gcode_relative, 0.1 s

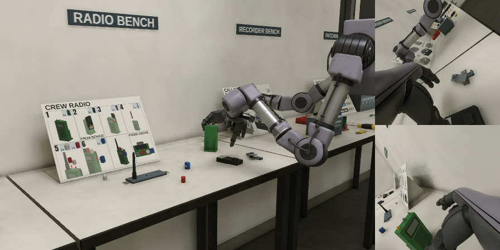R 667 -6 905, -27 82 -50, 95 31 0, 96, tips 15 -12 123, 26 105 124, 5 106 125, -16 106 122, -40 102 103. L 456 187 900, 27 -15 -95, -10 98 -18, 85, tips 15 3 125, 25 -97 126, 5 -97 125, -11 -40 66, -27 -37 59. Base. Camera -166 1464 1229, 55 -81 -19, -83 -56 -1

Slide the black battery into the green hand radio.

T2 G91 G1 X-4.0 Y5.8 Z-4.9 A2.6 B-1.6 C-2.9 S85.6
